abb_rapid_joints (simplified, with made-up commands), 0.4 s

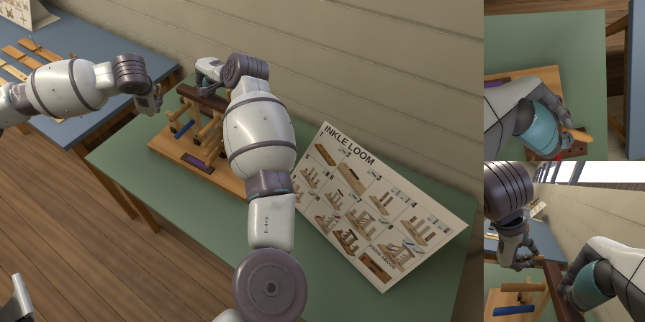R joints 133 -7 -78 51 116 -54 -21, 800 414 1081, -10 34 -93, 24 92 31, 0, tips 15 62 148, 26 66 156, 9 56 79. L joints 150 76 -104 105 69 -92 -111, 722 616 1003, 64 65 -40, 36 21 91, 6, tips 22 -45 152, 34 -69 153, 9 -74 154. Torso joints 279. Base. Camera 479 -179 1637, 36 46 -81, 77 -64 -3
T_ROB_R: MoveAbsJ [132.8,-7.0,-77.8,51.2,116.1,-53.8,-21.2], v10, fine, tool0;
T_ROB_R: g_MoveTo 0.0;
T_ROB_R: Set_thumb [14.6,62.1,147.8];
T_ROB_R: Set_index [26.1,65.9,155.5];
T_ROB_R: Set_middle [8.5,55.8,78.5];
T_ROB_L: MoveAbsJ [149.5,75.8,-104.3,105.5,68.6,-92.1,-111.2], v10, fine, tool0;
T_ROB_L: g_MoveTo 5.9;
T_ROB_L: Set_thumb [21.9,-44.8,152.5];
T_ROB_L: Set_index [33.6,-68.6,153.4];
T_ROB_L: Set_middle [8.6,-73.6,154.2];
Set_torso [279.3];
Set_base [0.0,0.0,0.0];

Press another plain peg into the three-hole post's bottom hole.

T_ROB_R: MoveAbsJ [131.6,-8.0,-78.4,49.5,115.9,-54.0,-22.4], v30, fine, tool0;
T_ROB_R: Set_thumb [24.2,76.9,141.9];
T_ROB_R: Set_index [30.4,36.1,141.9];
T_ROB_R: Set_middle [8.6,55.6,78.7];
T_ROB_L: MoveAbsJ [150.6,78.4,-108.1,116.6,59.6,-96.5,-118.8], v150, fine, tool0;
T_ROB_L: g_MoveTo 0.0;
T_ROB_L: Set_thumb [21.4,-58.3,148.0];
T_ROB_L: Set_index [32.3,-64.0,151.7];
T_ROB_L: Set_middle [8.4,-64.4,150.2];
Set_torso [280.6];
Set_base [0.0,0.2,0.0];
